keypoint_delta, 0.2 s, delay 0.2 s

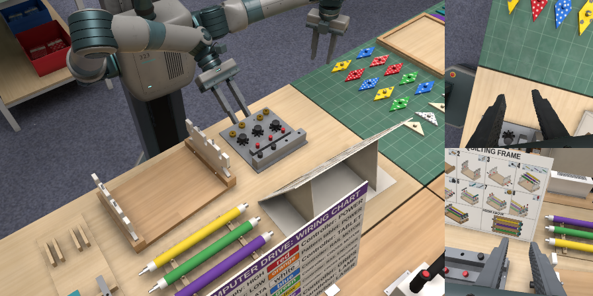R 9 819 819, 47 64 -61, -79 0 -61, 36. L 304 843 1122, 0 100 0, 86 0 -51, 45. Base. Camera 1902, -4 76 65, 100 6 0

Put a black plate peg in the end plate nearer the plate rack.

R549544521501492490498492493 L500500500500500500500500500 B500500500
